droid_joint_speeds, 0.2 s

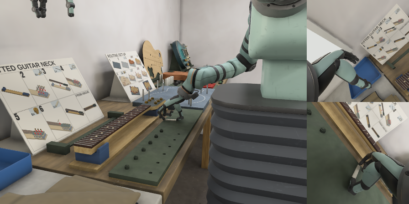R joints 8 49 -47 118 26 -69 74, 349 -209 -1, 0 0 -100, 99 15 0, 30, tips 13 10 91, 13 69 91, 6 36 63. L joints 78 75 -54 110 101 -94 82, 501 254 389, 0 0 -100, -100 0 0, 70, tips 12 2 105, 18 -80 105, 3 -81 105. Torso joints 384. Base. Camera 77 774 329, 32 -92 -24, -94 -33 0

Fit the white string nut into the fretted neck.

[0.01, -0.01, -0.01, -0.03, -0.01, 0.02, -0.01, 0.62, 0.000, 0.000, 0.000, 0.000, 0.000, 0.000, 0.000, 0.000, 0.000, 0.00, 0.00, 0.00, 0.00, 0.00, 0.00, 0.00, 0.13, 0.000, 0.000, 0.000, 0.000, 0.000, 0.000, 0.000, 0.000, 0.000, 0.000, 0.000, 0.000, 0.00]
